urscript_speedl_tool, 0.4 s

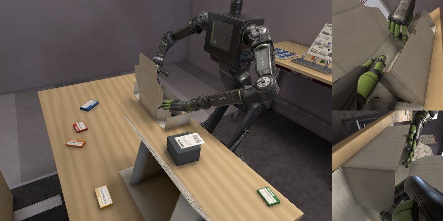R -98 680 1280, -62 71 -33, 45 -2 -89, 0, tips 15 38 124, 27 50 125, 4 51 124, -12 52 121, -27 50 110. L 56 715 1085, -36 92 18, 84 40 -38, 27, tips 53 -106 71, 27 -143 97, 4 -154 102, -15 -131 110, -35 -113 96. Base. Camera 729, 2 53 85, 100 -3 0

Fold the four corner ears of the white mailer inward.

speedl(in_tool([0.000, 0.000, 0.001, 0.00, 0.01, -0.01]), a=5) # right
rq_move(255) # right
set_thumb([0.005, 0.000, -0.002]) # right
set_index([0.002, 0.008, 0.005]) # right
set_middle([0.000, 0.000, 0.000]) # right
set_ring([0.000, 0.000, 0.000]) # right
set_little([0.000, 0.000, 0.000]) # right
speedl(in_tool([0.004, 0.005, 0.001, -0.04, 0.08, -0.03]), a=5) # left
rq_move(173) # left
set_thumb([0.000, 0.000, 0.000]) # left
set_index([0.000, 0.000, 0.000]) # left
set_middle([0.000, 0.000, 0.000]) # left
set_ring([0.000, 0.000, 0.000]) # left
set_little([0.000, 0.000, 0.000]) # left
set_base([0.000, 0.000, 0.000])
